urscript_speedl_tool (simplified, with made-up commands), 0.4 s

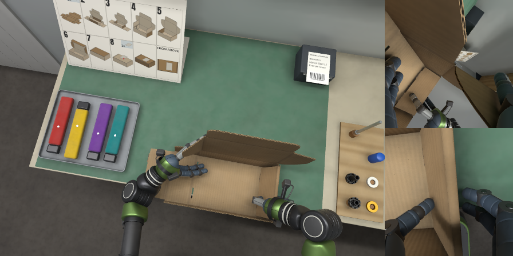R 253 959 15, 3 98 21, 98 1 -18, 38, tips 0 -29 145, 12 27 146, -12 26 146. L 39 917 155, 90 22 39, 0 -86 50, 126, tips 0 75 145, 12 -74 146, -12 -74 147. Base. Camera 1760, 1 97 26, 100 -1 0

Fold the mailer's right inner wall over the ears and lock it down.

right: speedl(in_tool([0.000, 0.000, 0.000, 0.00, 0.00, 0.00]), a=5)
right: rq_move(219)
right: set_thumb([0.000, 0.004, 0.002])
right: set_index([0.000, -0.006, 0.000])
right: set_middle([0.000, -0.007, 0.000])
left: speedl(in_tool([0.000, 0.000, 0.000, 0.00, 0.00, 0.00]), a=5)
left: rq_move(0)
left: set_thumb([0.000, 0.000, 0.000])
left: set_index([0.000, 0.000, 0.000])
left: set_middle([0.000, 0.000, 0.000])
set_base([0.000, 0.000, 0.000])
